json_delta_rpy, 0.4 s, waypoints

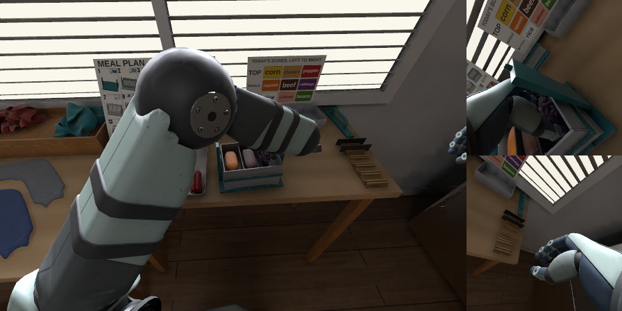R 543 -302 236, 1 0 -100, 99 -10 1, 12, tips 13 27 105, 20 52 105, 6 52 105, -8 34 55. L 556 77 74, -3 6 -100, -87 -49 0, 44, tips 12 -1 105, 12 -79 106, 5 -37 53, -8 -35 47. Base. Head 21 46. Camera 129 27 514, 65 25 -72, 35 -94 0

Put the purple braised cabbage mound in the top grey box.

{"right": {"position": {"x": 60.2, "y": 26.7, "z": -0.1}, "rotation": {"roll": -0.6, "pitch": -4.3, "yaw": -1.2}, "grip": 0.25, "thumb": {"thumb_x": 0.0, "thumb_y": -4.0, "thumb_z": 0.0}, "index": {"index_x": 0.0, "index_y": 4.0, "index_z": 0.0}, "middle": {"middle_x": 0.0, "middle_y": 3.0, "middle_z": 0.0}, "ring": {"ring_x": 0.0, "ring_y": 0.0, "ring_z": 0.1}}, "left": {"position": {"x": -0.2, "y": -0.2, "z": 1.4}, "rotation": {"roll": 0.0, "pitch": 0.1, "yaw": 0.0}, "grip": 0.56, "thumb": {"thumb_x": 0.0, "thumb_y": 1.1, "thumb_z": 0.0}, "index": {"index_x": 0.1, "index_y": -1.0, "index_z": 0.0}, "middle": {"middle_x": 0.0, "middle_y": 0.5, "middle_z": 0.6}, "ring": {"ring_x": 0.0, "ring_y": 0.6, "ring_z": -0.1}}, "base": {"forward": 0.0, "left": 0.2, "turn_left": 0.0}, "head": {"pan": -0.1, "tilt": 0.0}}
